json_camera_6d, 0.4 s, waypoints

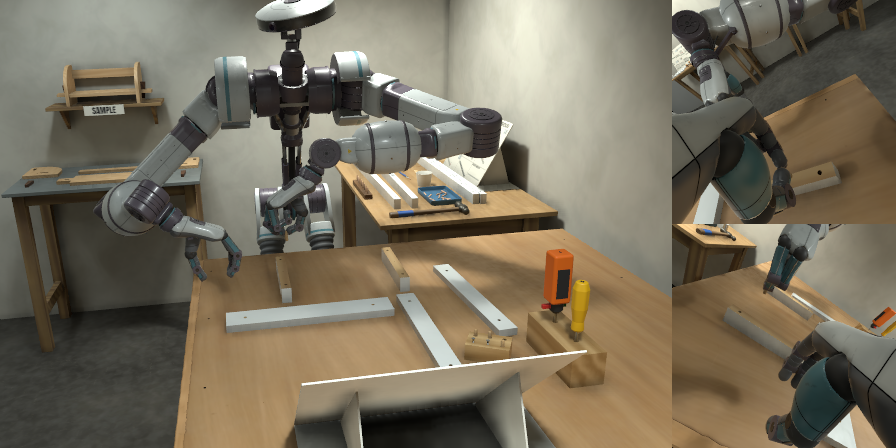R -307 121 1651, 17 93 33, 97 -21 10, 50, tips 22 22 153, 30 93 155, 6 93 154. L -138 32 1771, 4 95 31, 93 -15 34, 0, tips 24 -45 133, 27 -67 135, 9 -56 78. Base. Camera 1496, -3 -95 -31
{"right": {"position": [-0.307, 0.121, 1.651], "rotation": [-0.159, -0.307, 0.938, 0.972, -0.213, 0.095], "gripper": 0.050, "thumb": [0.022, 0.022, 0.153], "index": [0.030, 0.093, 0.155], "middle": [0.006, 0.093, 0.154]}, "left": {"position": [-0.138, 0.032, 1.771], "rotation": [-0.364, -0.278, 0.889, 0.931, -0.146, 0.335], "gripper": 0.000, "thumb": [0.024, -0.045, 0.133], "index": [0.027, -0.067, 0.135], "middle": [0.009, -0.056, 0.078]}, "base": [0.000, 0.000, 0.000]}

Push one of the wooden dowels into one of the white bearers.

{"right": {"position": [-0.307, 0.120, 1.651], "rotation": [-0.159, -0.306, 0.939, 0.972, -0.214, 0.095], "gripper": 0.049, "thumb": [0.022, 0.022, 0.153], "index": [0.030, 0.093, 0.154], "middle": [0.006, 0.093, 0.154]}, "left": {"position": [-0.160, 0.064, 1.805], "rotation": [-0.280, -0.291, 0.915, 0.959, -0.122, 0.255], "gripper": 0.001, "thumb": [0.026, -0.050, 0.132], "index": [0.028, -0.062, 0.132], "middle": [0.009, -0.056, 0.078]}, "base": [0.000, 0.000, 0.000]}
